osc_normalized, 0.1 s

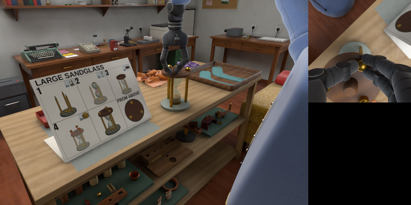R 608 -135 214, 0 0 -100, 74 68 0, 6, tips 0 -13 174, 15 13 177, -15 17 178. Base. Camera 24 578 493, 63 -64 -44, -71 -70 -1

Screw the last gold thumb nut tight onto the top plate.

[0.001, 0.000, 0.009, 0.000, 0.000, 0.000, 1.00, 0.000, -0.010, 0.004, 0.000, 0.016, 0.009, 0.000, 0.026, 0.010, 0.000, 0.000, 0.000]
